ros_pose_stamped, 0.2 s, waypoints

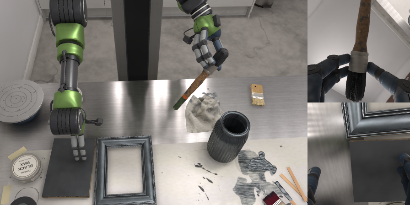R 600 -221 45, 0 0 -100, 100 0 0, 126, tips 0 -75 146, 12 74 147, -12 74 147. L 580 182 383, 96 2 -26, -17 81 -56, 22, tips 0 20 144, 12 -21 146, -12 -19 146. Camera 1099 -40 929, -59 8 -81, 8 100 4
right_pose: {position: {x: 0.6000, y: -0.2210, z: 0.0452}, orientation: {x: -0.707, y: -0.707, z: 0.001, w: 0.001}}
right_gripper: {position: 0.1261}
right_thumb: {thumb_x: 0.0000, thumb_y: -0.0748, thumb_z: 0.1456}
right_index: {index_x: 0.0115, index_y: 0.0736, index_z: 0.1468}
right_middle: {middle_x: -0.0115, middle_y: 0.0736, middle_z: 0.1467}
left_pose: {position: {x: 0.5796, y: 0.1816, z: 0.3827}, orientation: {x: -0.247, y: 0.755, z: -0.179, w: 0.580}}
left_gripper: {position: 0.0223}
left_thumb: {thumb_x: 0.0000, thumb_y: 0.0195, thumb_z: 0.1439}
left_index: {index_x: 0.0115, index_y: -0.0208, index_z: 0.1460}
left_middle: {middle_x: -0.0115, middle_y: -0.0189, middle_z: 0.1457}

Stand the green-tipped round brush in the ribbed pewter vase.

right_pose: {position: {x: 0.6000, y: -0.2211, z: 0.0453}, orientation: {x: -0.707, y: -0.707, z: 0.001, w: 0.000}}
left_pose: {position: {x: 0.5685, y: 0.2052, z: 0.3926}, orientation: {x: -0.194, y: 0.780, z: -0.095, w: 0.588}}
left_gripper: {position: 0.0079}
left_thumb: {thumb_x: 0.0000, thumb_y: -0.0016, thumb_z: 0.1349}
left_index: {index_x: 0.0115, index_y: 0.0008, index_z: 0.1373}
left_middle: {middle_x: -0.0115, middle_y: -0.0003, middle_z: 0.1379}
